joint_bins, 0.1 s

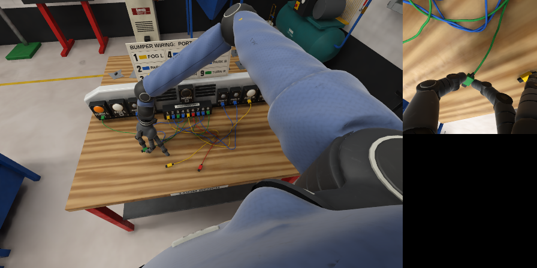R joints 88 27 -123 95 -44 3 -55, 738 -54 921, -4 24 -97, -85 -51 -10, 66, tips 0 -19 175, 15 125 157, -15 14 177. Torso joints 942. Base. Head -30 53. Camera 124 -42 1750, 52 -31 -80, -51 -86 0

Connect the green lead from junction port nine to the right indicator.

128 135 129 135 128 122 136 85 128 128 128 128 128 128 128 128 128 128 128 128 128 128 128
